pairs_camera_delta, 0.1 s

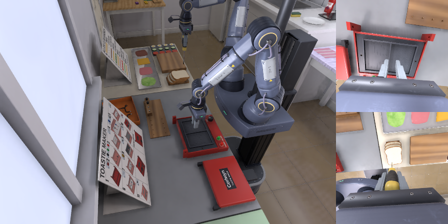R 101 -429 1298, 1 73 69, -20 -67 71, 29. L 137 60 1058, 0 72 69, -24 -67 70, 20. Base. Camera 1691, -1 -73 -69

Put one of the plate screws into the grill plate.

R: position x=+0 y=+0 z=+0 grip=-29 | L: position x=-22 y=-14 z=+7 rotation rx=-0.1 ry=-6.1 rz=-6.6 | base forward=+0 left=+0 turn_left=+0.0
